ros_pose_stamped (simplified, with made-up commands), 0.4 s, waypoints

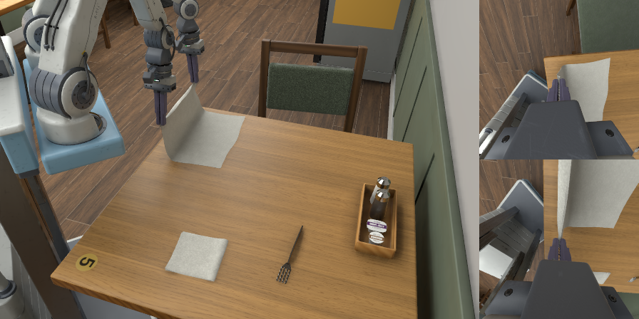R 512 -32 129, -15 -14 -98, 71 -70 -1, 2. L 698 168 130, 3 -3 -100, 72 -69 4, 2. Camera 270 -1018 778, 35 69 -63, 89 -45 0
right_pose: {position: {x: 0.5118, y: -0.0322, z: 0.1294}, orientation: {x: 0.917, y: 0.386, z: -0.095, w: 0.037}}
right_gripper: {position: 0.0019}
left_pose: {position: {x: 0.6980, y: 0.1683, z: 0.1303}, orientation: {x: 0.920, y: 0.391, z: 0.008, w: 0.020}}
left_gripper: {position: 0.0019}

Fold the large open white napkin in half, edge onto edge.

right_pose: {position: {x: 0.5219, y: -0.0412, z: 0.1331}, orientation: {x: 0.917, y: 0.386, z: -0.095, w: 0.040}}
right_gripper: {position: 0.0029}
left_pose: {position: {x: 0.7076, y: 0.1586, z: 0.1334}, orientation: {x: 0.920, y: 0.391, z: 0.011, w: 0.024}}
left_gripper: {position: 0.0030}
